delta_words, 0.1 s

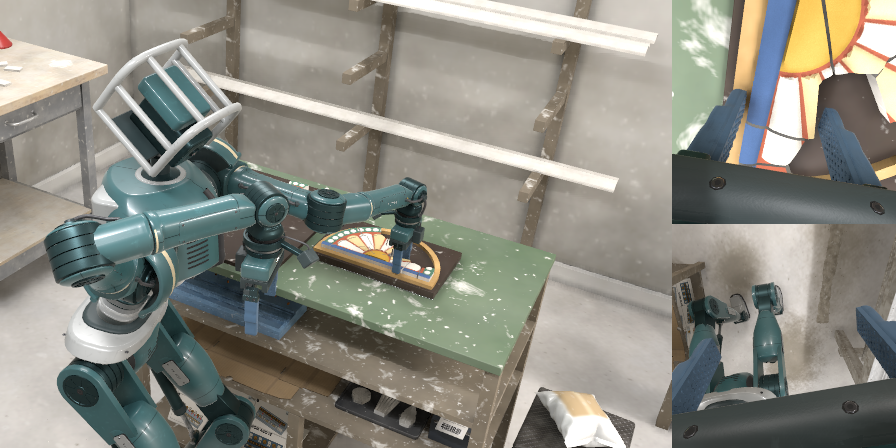R -63 828 1126, 0 100 0, -20 0 -98, 110. L 262 1098 1732, 0 100 0, 42 0 91, 59. Base. Camera 1965, 4 50 87, 100 -8 0

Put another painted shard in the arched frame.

L left 2 up 12 away 1 tipaway 0 open 8 B500500500
